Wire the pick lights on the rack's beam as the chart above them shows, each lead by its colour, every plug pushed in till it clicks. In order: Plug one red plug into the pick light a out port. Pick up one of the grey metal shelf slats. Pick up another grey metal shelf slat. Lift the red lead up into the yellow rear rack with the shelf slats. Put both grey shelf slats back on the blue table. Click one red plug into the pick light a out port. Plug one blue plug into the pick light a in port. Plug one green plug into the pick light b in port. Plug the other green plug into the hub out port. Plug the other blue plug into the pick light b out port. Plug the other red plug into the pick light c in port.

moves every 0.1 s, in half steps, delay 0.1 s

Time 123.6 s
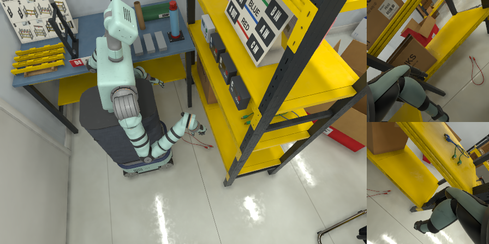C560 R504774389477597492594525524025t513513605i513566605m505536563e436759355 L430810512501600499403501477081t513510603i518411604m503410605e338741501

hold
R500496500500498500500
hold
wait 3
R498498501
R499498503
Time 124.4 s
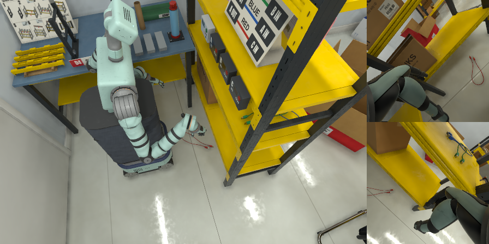C560 R504775388475596492593526526025t513513605i513566605m505536563e436759354 L430810512501600499403501477081t513510603i518411604m503410605e338741501

hold
hold
hold
B500497500
B500488500
B500475500
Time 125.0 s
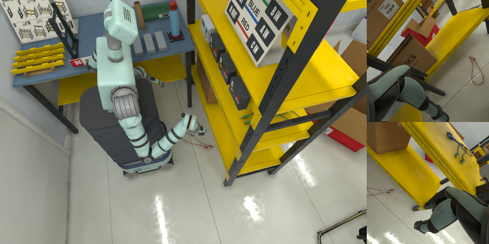C560 R504775389475596492593526526025t513513605i513566605m505536563e436759354 L430810512501600499403501477081t513510603i518411604m503410605e338741500

B500462500
B500452501
B500445501
B500441500
B500440500
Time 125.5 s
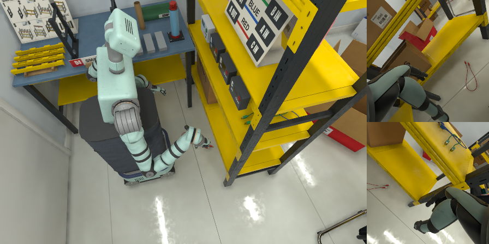C560 R509775367475596492593526526025t513513605i513566605m505536563e441759332 L435810490501600499403501477081t513510603i518411604m503410605e343741479

B500443500
B500448500
B500456501
B500467501
B500479500
